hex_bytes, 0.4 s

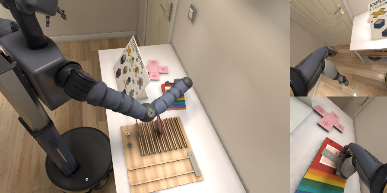R 262 973 840, 0 100 0, -1 0 100, 11, tips 17 28 107, 18 65 107, 6 44 72, -10 40 64, -21 39 58. L -502 660 1095, 0 100 0, -66 0 -75, 96, tips 15 12 123, 21 -106 124, 4 -106 125, -13 -107 122, -28 -104 102. Base. Camera 1002, 5 78 63, 100 -6 0

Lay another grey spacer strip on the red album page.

8037FF764800800800EBC8008008008008008008008017DD8017FF7DF8018007F1800800800800800800000800800800800800800800800800800800800800800800800800800
